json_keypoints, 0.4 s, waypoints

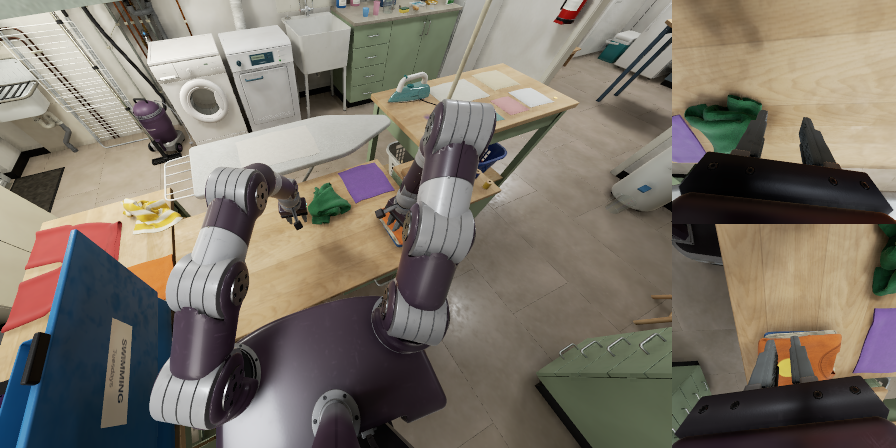R 383 -358 953, 9 1 -100, 95 29 9, 20. L 538 -25 917, 17 -7 -98, 14 99 -4, 46. Base. Camera 11 -23 1643, 53 -16 -83, -29 -96 0
{"right": {"points": [372.6, -358.6, 1072.7, 363.9, -363.5, 951.4, 402.4, -351.7, 954.9]}, "left": {"points": [516.9, -17.6, 1035.3, 542.2, 7.1, 916.0, 532.9, -58.0, 918.7]}, "base": [0.0, 0.0, 0.000]}

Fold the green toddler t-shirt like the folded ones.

{"right": {"points": [372.6, -358.3, 1072.8, 363.8, -363.3, 951.5, 402.3, -351.5, 955.0]}, "left": {"points": [527.3, -75.4, 998.2, 549.2, -52.0, 878.0, 556.7, -117.0, 884.7]}}
